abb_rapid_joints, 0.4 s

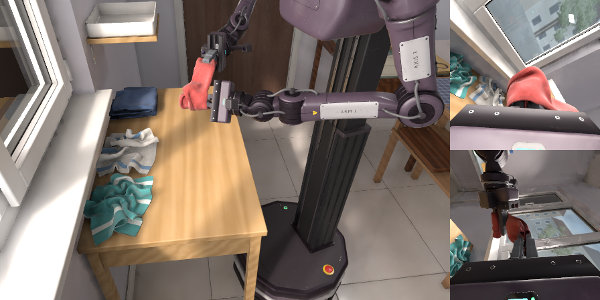R joints -40 61 -20 126 10 31 -61, 346 -108 1158, 60 80 9, -5 -7 100, 4. L joints -23 16 -32 111 -1 3 55, 426 -36 1093, 80 -60 -6, -30 -49 82, 4. Torso joints 943. Base. Camera 633 753 1577, -29 -72 -64, -93 37 0
T_ROB_R: MoveAbsJ [-39.8,61.2,-19.8,125.7,10.1,31.4,-60.6], vmax, fine, tool0;
T_ROB_R: g_MoveTo 3.8;
T_ROB_L: MoveAbsJ [-23.3,15.9,-32.1,111.2,-1.4,3.4,55.1], vmax, fine, tool0;
T_ROB_L: g_MoveTo 3.9;
Set_torso [943.2];
Set_base [0.0,0.0,0.0];

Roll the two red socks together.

T_ROB_R: MoveAbsJ [-40.7,66.2,-16.4,131.4,8.7,20.2,-57.4], vmax, fine, tool0;
T_ROB_R: g_MoveTo 0.0;
T_ROB_L: MoveAbsJ [-21.1,18.3,-35.4,108.7,2.1,3.4,40.0], vmax, fine, tool0;
T_ROB_L: g_MoveTo 2.8;
